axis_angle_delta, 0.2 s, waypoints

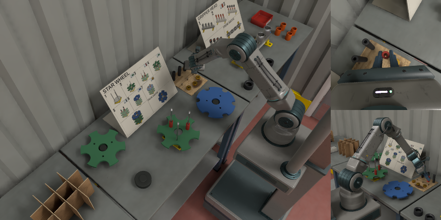R 659 -111 71, 33 -49 -80, -83 -56 0, 19. Base. Camera -12 969 1308, 38 -47 -80, -76 -65 1

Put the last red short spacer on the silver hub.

position: -1.6 3.5 2.9; rotation: 0.00 0.01 1.00 1.0; gripper: 0.0
base: 0.0 0.0 0.0
